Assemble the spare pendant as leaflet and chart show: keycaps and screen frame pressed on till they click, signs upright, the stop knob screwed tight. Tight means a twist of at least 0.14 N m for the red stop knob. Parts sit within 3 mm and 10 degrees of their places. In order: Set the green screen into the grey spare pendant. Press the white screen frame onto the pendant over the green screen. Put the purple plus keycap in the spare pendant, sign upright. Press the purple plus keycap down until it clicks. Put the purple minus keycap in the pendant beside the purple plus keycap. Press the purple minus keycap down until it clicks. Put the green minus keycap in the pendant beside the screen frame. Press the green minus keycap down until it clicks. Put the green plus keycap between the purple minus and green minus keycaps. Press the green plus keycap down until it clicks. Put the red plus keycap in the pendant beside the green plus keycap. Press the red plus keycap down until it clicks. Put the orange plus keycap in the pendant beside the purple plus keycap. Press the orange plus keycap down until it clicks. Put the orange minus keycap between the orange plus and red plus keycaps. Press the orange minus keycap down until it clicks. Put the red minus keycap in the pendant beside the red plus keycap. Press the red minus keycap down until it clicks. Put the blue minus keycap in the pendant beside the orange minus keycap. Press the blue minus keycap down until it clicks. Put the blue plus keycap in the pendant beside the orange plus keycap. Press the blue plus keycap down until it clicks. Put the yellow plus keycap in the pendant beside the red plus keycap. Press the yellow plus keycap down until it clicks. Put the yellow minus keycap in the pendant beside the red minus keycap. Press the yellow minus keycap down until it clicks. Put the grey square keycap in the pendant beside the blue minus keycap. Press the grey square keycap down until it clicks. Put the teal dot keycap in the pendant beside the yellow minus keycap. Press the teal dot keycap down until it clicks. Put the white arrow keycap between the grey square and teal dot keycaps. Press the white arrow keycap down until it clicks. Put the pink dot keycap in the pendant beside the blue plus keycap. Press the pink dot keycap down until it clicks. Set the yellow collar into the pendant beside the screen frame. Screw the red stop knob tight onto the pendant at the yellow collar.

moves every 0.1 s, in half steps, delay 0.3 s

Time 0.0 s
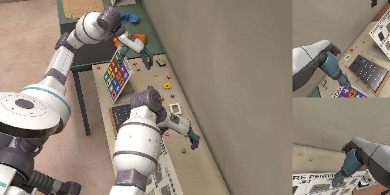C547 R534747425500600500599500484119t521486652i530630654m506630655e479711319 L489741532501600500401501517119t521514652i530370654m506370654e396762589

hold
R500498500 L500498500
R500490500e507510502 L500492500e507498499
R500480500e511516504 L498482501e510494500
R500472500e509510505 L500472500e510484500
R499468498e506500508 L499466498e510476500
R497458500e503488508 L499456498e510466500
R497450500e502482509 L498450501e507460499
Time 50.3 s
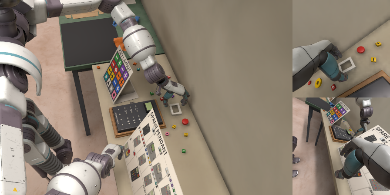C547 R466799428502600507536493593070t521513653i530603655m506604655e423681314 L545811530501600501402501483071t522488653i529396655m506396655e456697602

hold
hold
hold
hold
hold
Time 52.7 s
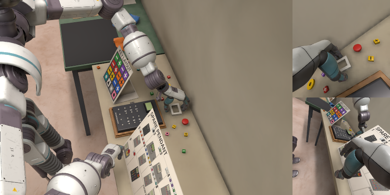C547 R466799428502600507536493593070t521513653i530603655m506604655e422681314 L546818527501600500402501483070t521487653i530397655m506396655e457703599

hold
hold
hold
hold
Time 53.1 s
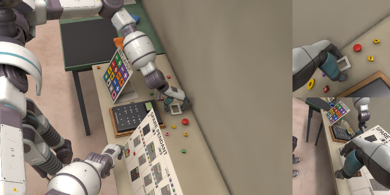C547 R466799428502600507536493593070t521513653i530603655m506604655e423681314 L546818527502600500402502483070t521488653i530397655m506396655e456703599

hold
L498498500500498500500t500497500i500503500m500504500
L498496500t500493500i500507500m500507500
L498496500t500490500i500510500m500510500
Lt500489500i500511500m500511500
Lt500497500i500503500m500502500
Lt501484497i500509498m500504498
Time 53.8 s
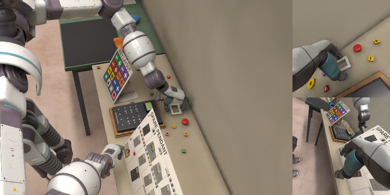C547 R466799428502600507536493593070t521513653i530603655m506604655e422681314 L545817527502600500402502482061t522483653i530402655m506401655e456703599

Lt502469493i500518496m500508497
Lt503461489i500525494m500513496
hold
Lt504460488i499528493m501516496
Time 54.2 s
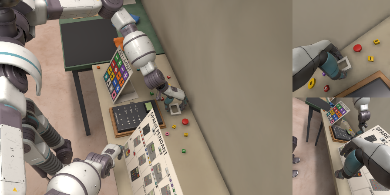C547 R466799428502600507536493593070t521513653i530603655m506604655e422681314 L545817527502600500402502482050t522477653i530407654m506406654e456703599

hold
Lt504461489
Lt503464490i500525494m500514497
L500494500t503467491i500522495m500512497
L500488500t502470493i500520496m500511498
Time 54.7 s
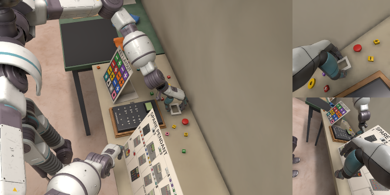C547 R466799428502600507536493593070t521513653i530603655m506604655e422681314 L545817527502600500402502482049t522477653i530407654m506407654e456703599

L500478500t502473494i499518497m500510498
L494468499t502475495i499517497
L476442498500498500500t502477495i499516497m500509498e494462523
L451418496t502478496i500515497e485446535
